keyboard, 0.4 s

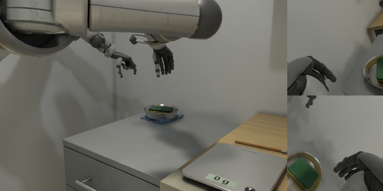R 67 116 973, 10 99 -4, 33 0 94, 69, tips 12 -1 104, 17 80 106, 3 80 105, -10 80 102, -23 81 89. L -71 141 1165, 23 96 -14, -92 17 -35, 35, tips 13 -7 105, 13 -72 105, 5 -36 62, -8 -34 55, -18 -33 50. Camera 1046, 0 20 98, 100 0 0

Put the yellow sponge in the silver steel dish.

esc
